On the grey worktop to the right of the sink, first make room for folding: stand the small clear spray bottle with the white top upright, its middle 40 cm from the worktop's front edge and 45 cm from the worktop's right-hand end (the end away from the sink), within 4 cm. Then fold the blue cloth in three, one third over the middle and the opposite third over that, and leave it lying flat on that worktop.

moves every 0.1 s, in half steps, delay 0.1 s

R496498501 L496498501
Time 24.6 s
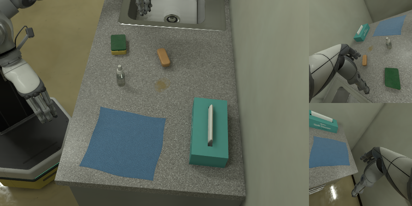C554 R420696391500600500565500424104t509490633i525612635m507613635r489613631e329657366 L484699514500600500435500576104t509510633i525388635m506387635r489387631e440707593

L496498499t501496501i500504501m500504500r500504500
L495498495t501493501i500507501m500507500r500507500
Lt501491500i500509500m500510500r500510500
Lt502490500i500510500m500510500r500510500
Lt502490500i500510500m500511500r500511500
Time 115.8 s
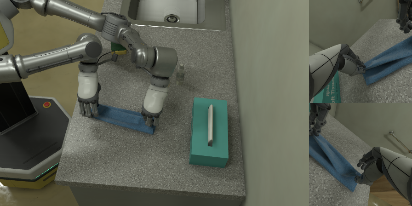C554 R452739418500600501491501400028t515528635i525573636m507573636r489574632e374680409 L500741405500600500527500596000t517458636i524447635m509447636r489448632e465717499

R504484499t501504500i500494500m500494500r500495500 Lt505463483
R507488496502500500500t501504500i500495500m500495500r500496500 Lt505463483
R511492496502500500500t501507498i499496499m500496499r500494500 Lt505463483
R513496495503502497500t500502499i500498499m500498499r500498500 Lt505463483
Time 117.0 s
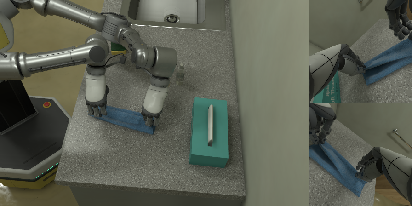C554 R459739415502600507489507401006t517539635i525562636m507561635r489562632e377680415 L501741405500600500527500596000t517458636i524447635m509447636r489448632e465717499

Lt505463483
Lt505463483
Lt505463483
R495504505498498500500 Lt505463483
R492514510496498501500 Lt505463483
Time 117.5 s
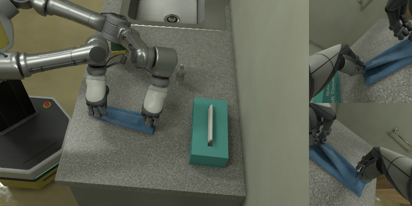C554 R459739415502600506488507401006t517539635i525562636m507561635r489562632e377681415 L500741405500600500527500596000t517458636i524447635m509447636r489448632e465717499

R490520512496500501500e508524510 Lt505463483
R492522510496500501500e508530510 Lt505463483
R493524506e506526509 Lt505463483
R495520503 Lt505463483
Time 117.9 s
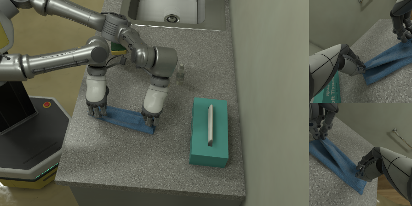C554 R458743417501600504489504401006t517539635i525562636m507561635r489562632e377684415 L501741405500600500527500596000t517458636i524447635m509447636r489448632e465716499

R494516501 Lt505463483
R496510501 Lt505463483
Lt505463483
Lt505463483
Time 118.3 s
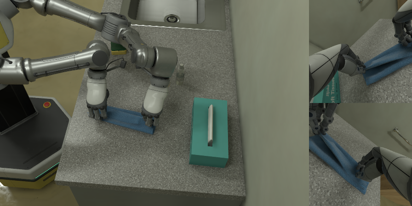C554 R458747418501600503489504401006t517539635i525562636m507561635r489562632e377687415 L500741405500600500527500596000t517458636i524447635m509447636r489448632e465716499

Lt505463483
Lt505463483
Rt500498499i500499499 Lt505463483
Rt498487499 Lt505463483
Rt497480501 Lt505463483
Rt495471502 Lt505463483
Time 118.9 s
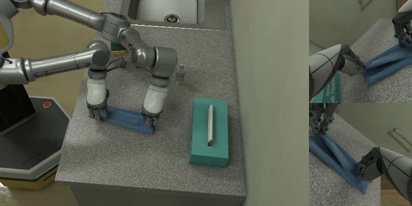C554 R458747418501600503489504401009t516536634i525561635m507561635r489562632e377687416 L501741405500600500527500596000t517458636i524447635m509447636r489448632e465716499

Rt496477501 Lt505463483
Rt497481499 Lt505463483
Rt498485498 Lt505463483
Rt498488498 Lt505463483
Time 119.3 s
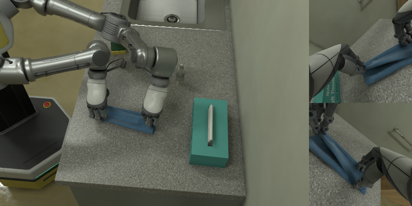C554 R458747418501600504489504401042t511503635i525561635m507561635r489562632e377687416 L500741405500600500527500596000t517458636i524447635m509447636r489448632e465716499

Rt499491498 Lt505463483
Rt499492498 Lt505463483
Rt499493498 Lt505463483
Rt499494498 Lt505463483
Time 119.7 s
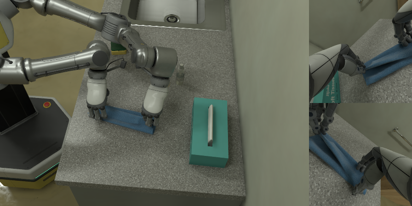C554 R458747418501600504489504401053t509492633i525561635m507561635r489562632e377687416 L501741405500600500527500596000t517458636i524447635m509447636r489448632e465716499

Rt499496499 Lt505463483
Lt505463483
Lt505463483
Re502516510 Lt505463483
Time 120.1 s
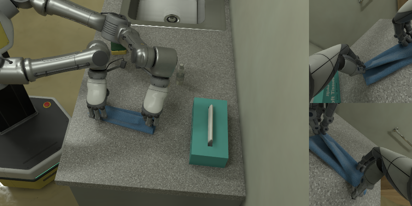C554 R458747418501600504489504401060t508485631i525561635m507561635r489562632e377687416 L501741405500600500527500596000t517458636i524447635m509447636r489448632e465716499

Re502524508 Lt505463483
R495492503496500501500e504512511 Lt505463483
R493478506492500502500e505504515 Lt505463483
R493478506493498504500e506498517 Lt505463483
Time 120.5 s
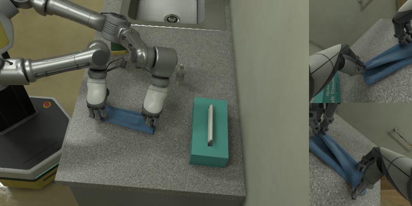C554 R458747418501600502489502401060t508485631i525561635m507561635r489562632e377688416 L500741405500600500527500596000t517458636i524447635m509447636r489448632e465717499

R495488503e503502514 Lt505463483
Re506504511 Lt505463483
Lt505463483
Lt505463483
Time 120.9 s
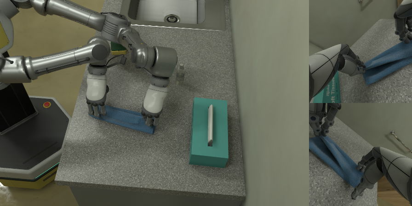C554 R458744418499600499490499401060t508485631i525561635m507561635r489562632e378688417 L500741405500600500527500596000t517458636i524447635m509447636r489448632e465717499

Lt505463483
Rt500503501 Lt505463483
Rt502512502 Lt505463483
Rt503522504 Lt505463483
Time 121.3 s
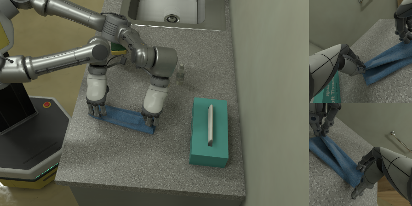C554 R458744418499600499490499401058t508487632i525561635m507561635r489562632e378688417 L500741405500600500527500596000t517458636i524447635m509447636r489448632e465717499

Rt504527504 Lt505463483
Rt504525502 Lt505463483
Rt504526500 Lt505463483
Rt504524498 Lt505463483
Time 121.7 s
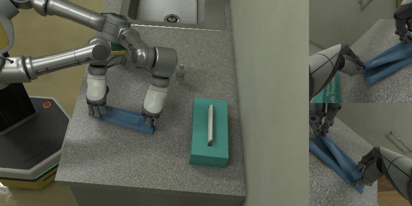C554 R458744418499600499490499401026t513518636i525561635m507561635r489562632e378688417 L501741405500600500527500596000t517458636i524447635m509447636r489448632e465717499

Rt503517498 Lt505463483
Lt505463483
Lt505463483
Lt505463483
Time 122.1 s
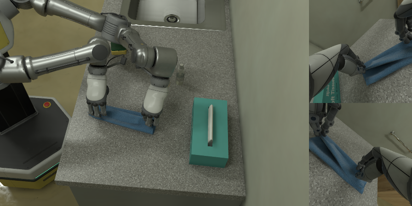C554 R458744418499600499490499401006t517539634i525561635m507561635r489562632e378688417 L500741405500600500527500596000t517458636i524447635m509447636r489448632e465717499

Lt505463483
Lt505463483
Lt505463483
R496504499500500498500 Lt505463483
R496516499 Lt505463483
R496522499 Lt505463483
R496518501 Lt505463483
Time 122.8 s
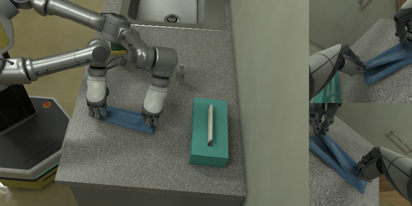C554 R458747418500600499490499401006t517539634i525561635m507561635r489562632e378689417 L500741405500600500527500596000t517458636i524447635m509447636r489448632e465717499

Lt505463483
R498504500 Lt505463483
R498502498 Lt505463483
Lt505463483
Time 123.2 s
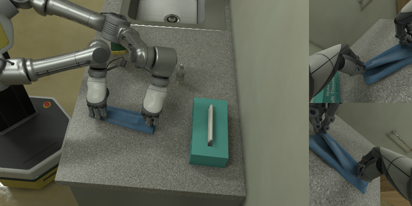C554 R458748418500600499490499401005t517540634i525561635m507561635r489562632e378690417 L500741405500600500527500596000t517458636i524447635m509447636r489448632e465717499

R496504501 Lt505463483
R496504501 Lt505463483
Lt505463483
Lt505463483
Lt505463483
Lt505463483
Lt505463483
Lt505463483
Rt500497500 Lt505463483
Rt498486500 Lt505463483
Rt497484500 Lt505463483
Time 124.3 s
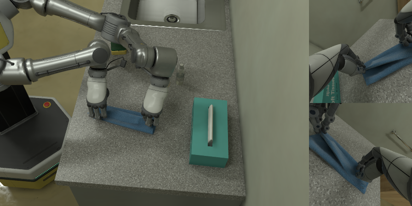C554 R458748418500600499490499401006t517539634i525561635m507561635r489562632e378690417 L500741405500600500527500596000t517458636i524447635m509447636r489448632e465717499

Rt497481501 Lt505463483
Rt497482501 Lt505463483
Lt505463483
Lt505463483
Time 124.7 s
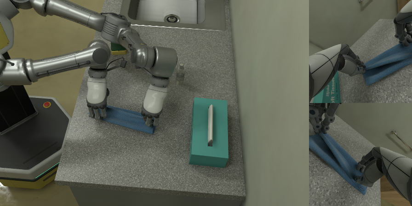C554 R458748418500600499490499401019t514525633i525560634m507560634r489562632e378690417 L500741405500600500527500596000t517458636i524447635m509447636r489448632e465717499

Lt505463483
R497504503500500500500 Lt505463483
Lt505463483
Lt505463483
Lt505463483
Lt505463483
Lt505463483
Lt504468486i497515493m497508495r500498500
Lt502485493i500501499m498500497r500492500
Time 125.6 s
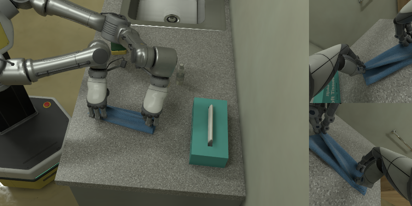C554 R458748418500600499490499401020t514523633i525560634m507560634r489562632e378690417 L500741405500600500527500596000t517458636i522446636m508447636r489448632e465717499

Lt500502498i503492500m499490500r500488500
Lt499507498i504489500r500491499
Lt498510499i502489499m499488500r500492500
Lt499507501i501494500m499493500r500495500
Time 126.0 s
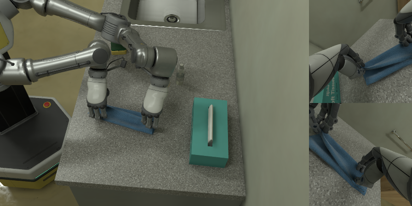C554 R458748418500600499490499401021t514523633i525560634m507560634r489562632e378690417 L500741405500600500527500596008t517462634i524436636m507438636r489437631e465717499

Ri500502501 Lm499497500
Li500501500
L496492499t500499500m500501500
L495486495500502500500
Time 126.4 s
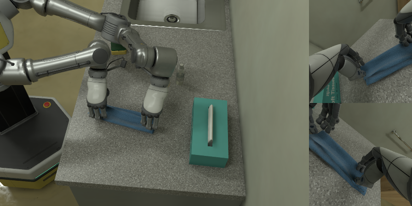C554 R458748418500600499490499401021t514523633i525560635m507560634r489562632e378690417 L500741405500600500527500596017t516466635i525433635m506433635r489433631e465717499

L490482494
L482482494500502500500
L481488496500502500500
L481494498500502500500
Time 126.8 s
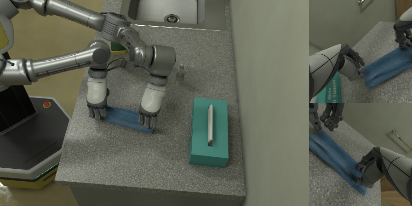C554 R458748418500600499490499401021t514523633i524559635m507560634r489562632e378690417 L498737404500600500528500596016t516466634i525433635m506433635r489433631e465715498

L487498499
hold
L496498501
hold
Rt499497501
Rt497485501
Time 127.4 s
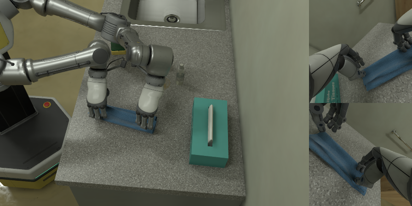C554 R458748418500600499490499401021t514523633i525559635m507560634r489562632e378690417 L496737404500600500529500596016t516466634i525433635m506433635r489433631e465716498

Rt498487503
Rt497486502
Rt498486501
Rt497484499
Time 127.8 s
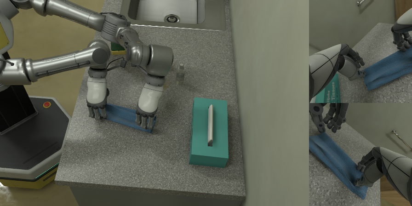C554 R458747418500600500490500401032t512512636i525561635m507561635r489562632e378690417 L496737404500600500529500596016t516466634i525433635m506433635r489433631e465716498

Rt498484498
Rt498486498
Rt498489498
Rt499490498
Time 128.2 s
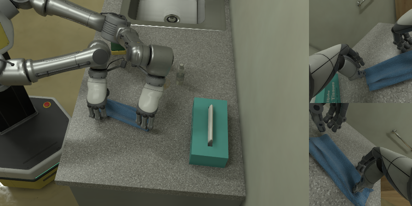C554 R458748418500600500490500401050t509495634i525561635m507561635r489562632e378690417 L497737404500600500529500596016t516466634i525433635m506433635r489433631e465716498

hold
hold
hold
R494488501 Lt500498500i500502500m500502500r500502500
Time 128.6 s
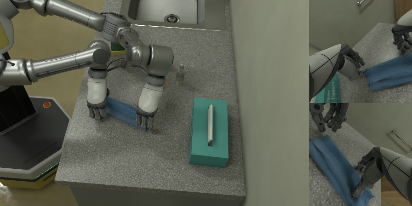C554 R458748418500600499490499401057t508488632i525561635m507561635r489562632e378690417 L496737404500600500529500596016t516466634i525433635m506433635r489433631e465716498

R492474502e499478504 Lt500495499m500501500
R483448496e494452489 Lt500499500i500501500m500501500r500501500
R467428489e485434470 L493496504500502500500
R447420481500492500500e467420442 L482498510500506500500t500501500
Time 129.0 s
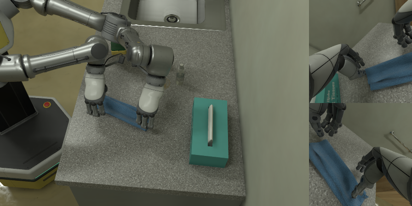C554 R456741417500600499490499401058t508487632i525561635m507561635r489562632e377684415 L497738404500600500529500596012t516463634i525435635m506435635r489435631e465716498

R429422476500482500500e451404427 L468500521500512500500
R417428475502480502500e439400427 L454502534502518500500
R411434476503480503500e432412433 L448502542502520500500
R409438477503478503500e428432434 L446506542500518502500
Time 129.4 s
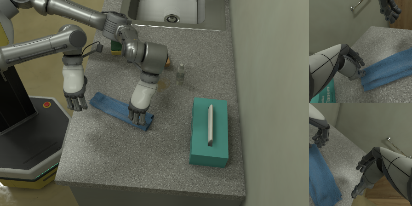C554 R441725412502600499502499400058t508487632i525562635m507561635r489562632e366664399 L489738409501600500539499592013t516464634i525435635m506435635r489434631e466718503

R413442478500480502500e427450436 L447512540500514502500
R430452480500484502500 L467518526
R450466486501490504500 L486524509
R474482493501494504500 L497518503
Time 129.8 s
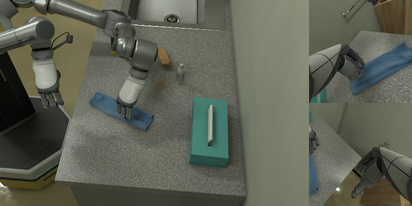C554 R424714408501600499516499401058t508487632i525562635m507561635r489562632e351651386 L480741416501600500546500589013t516464634i525435635m506435635r489434631e466723512

hold
L498498500
R496498501
hold
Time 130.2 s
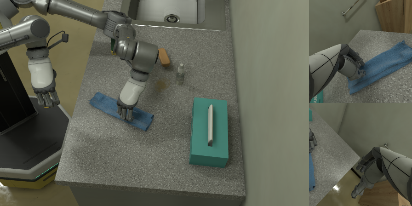C554 R423713407500600499518499402058t508487632i525562635m507561635r489562632e348650384 L481743416500600500546500589013t516464634i525435635m506435635r489434631e465724512

hold
L498506500
L498520500
L496526501
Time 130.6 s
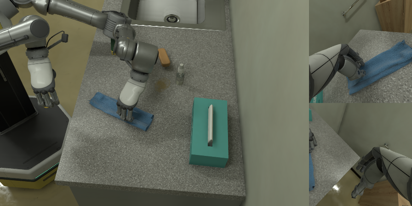C554 R423713407500600499518499402058t508487632i525562635m507561635r489562632e348650384 L481744416500600500546500589013t516464634i525435635m506435635r489434631e465724512

L496520501
hold
L496502501
L498504500
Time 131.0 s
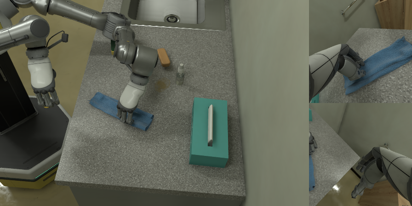C554 R423713407500600499518499402058t508487632i525562635m507561635r489562632e348650384 L480748416500600500546500589013t516464634i525435635m506435635r489434631e464727513

hold
L498504500
hold
L498506500i499500500
Lm501500500
hold
Lt500500501
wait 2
Li501500501
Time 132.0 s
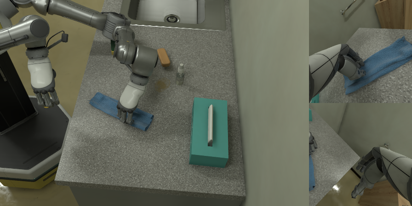C554 R423713407500600499518499402058t508488632i525562635m507561635r489562632e348650384 L480748416500600500546500589012t516463635i524435636m507435635r489434631e464726512

L498506502t499504500i501497501m499496501r500497500
L499506504t499509500i501492500m499492501r500493500
L501504506t498514500i500487500m499487501r500491500
L502504508t497519500i500482500m500484500r500490500
L500504508t497519499i500484499m500484499r500492500
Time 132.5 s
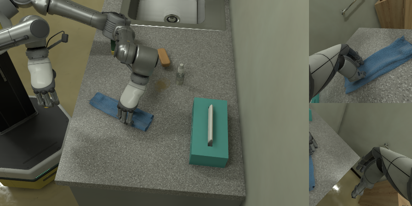C554 R423713407500600499518499402058t508488632i525562635m507561635r489562632e348650384 L481748417500600500546500589032t515472634i525425635m506424635r489425631e465726513

L500504508t497516499i500487499m500488499
L502504508i500498500m500497500
L502502508t500493500i500503500m500502500r500501500
L502502508t502478498i499510500m500507500r500501500
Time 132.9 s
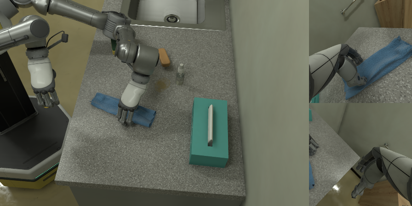C554 R423713407500600499518499402058t508488632i525562635m507561635r489562632e348650384 L482748418500600501546499589053t513484633i525415635m506414635r489420631e465726514

L500504508t500498501i500500501m500500501r500499500
L499504504500500500500t500501501i500501501m500502501r500499500
Lt499503501i500501500r500501500
Lt500491499i500508499m500504499r500503500
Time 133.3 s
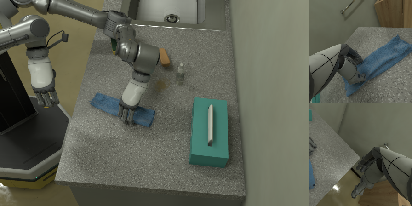C554 R423713407500600499518499402058t508488632i525562635m507561635r489562632e348650384 L482748419500600501546499589041t514475633i525419635m506418636r489420631e465726515

Lt501481496i499512498m500506498r500503500
Lt501484497r500503500
Lt500494499i500504499m500504500r500504500
Lt498503502i501500501r500505500
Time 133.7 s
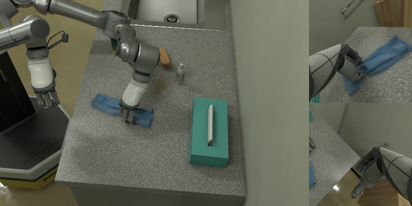C554 R423713407500600499518499402058t508488632i525562635m507561635r489562632e348650384 L482749419500600501546499589017t517460631i524430634m506424634r489424631e465727515

Lt498506502i501499501r500504500
Lt498506502r500504500
Lt498506502m500501501
Lt498506502i500498501
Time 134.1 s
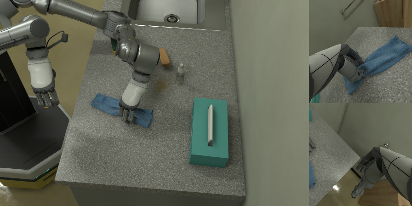C554 R423713407500600499518499402058t508488632i525562635m507561635r489562632e348650384 L482748419500600501546499589019t517462632i525429635m506425634r489429631e465727515

Lr500501500
Lr500501500
Lt497515502
Lt496526502r500501500
Lt495527503
Lt496521502i500501500
